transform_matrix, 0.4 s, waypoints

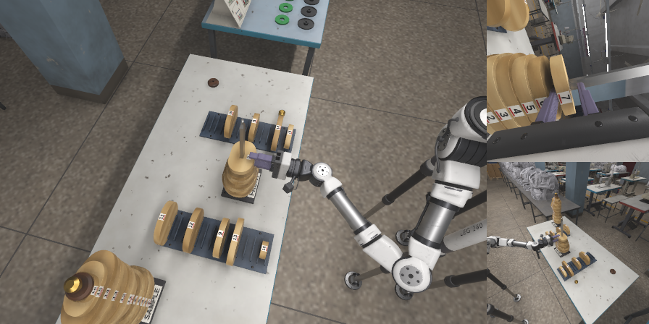R 773 61 218, 100 0 0, 0 0 100, 34. Base. Camera 690 527 1057, 11 -47 -88, -97 -25 1
matrix: 0.003 0.001 1.000 0.773 1.000 0.003 -0.003 0.061 -0.003 1.000 -0.001 0.218; gripper: 0.034
base: 0.000 0.000 0.000

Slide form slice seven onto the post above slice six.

matrix: 0.002 -0.001 1.000 0.770 1.000 0.003 -0.002 0.060 -0.003 1.000 0.001 0.219; gripper: 0.025
